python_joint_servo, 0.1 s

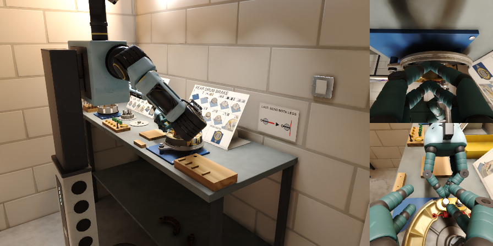R joints 29 41 -59 109 86 -47 37, 375 24 117, -2 83 -56, 100 3 0, 54, tips 19 -35 131, 19 35 131, -19 34 130, -19 -35 131. L joints 45 55 -78 105 -75 38 25, 402 66 83, 3 -77 -64, 100 4 0, 0, tips 19 5 131, 19 -7 132, -19 -6 131, -19 2 129. Torso joints 815. Base. Camera -308 -1103 527, 54 79 -29, 82 -57 0
right.servo_j([0.506, 0.718, -1.031, 1.906, 1.509, -0.822, 0.650])
right.gripper.move(0.054)
right.move_thumb(0.019, -0.035, 0.131)
right.move_index(0.019, 0.035, 0.131)
right.move_middle(-0.019, 0.034, 0.130)
right.move_ring(-0.019, -0.035, 0.131)
left.servo_j([0.779, 0.968, -1.356, 1.839, -1.308, 0.659, 0.444])
left.gripper.move(0.000)
left.move_thumb(0.019, 0.005, 0.131)
left.move_index(0.019, -0.007, 0.132)
left.move_middle(-0.019, -0.006, 0.131)
left.move_ring(-0.019, 0.002, 0.129)
torso.move(0.815)
base.move(0.000, 0.000, 0.000)

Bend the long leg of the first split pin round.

right.servo_j([0.510, 0.700, -1.036, 1.897, 1.512, -0.823, 0.643])
right.move_middle(-0.019, 0.037, 0.131)
left.servo_j([0.783, 0.957, -1.364, 1.834, -1.322, 0.657, 0.457])
left.move_thumb(0.019, -0.002, 0.128)
left.move_index(0.019, 0.004, 0.128)
left.move_middle(-0.019, 0.003, 0.127)
left.move_ring(-0.019, -0.004, 0.127)
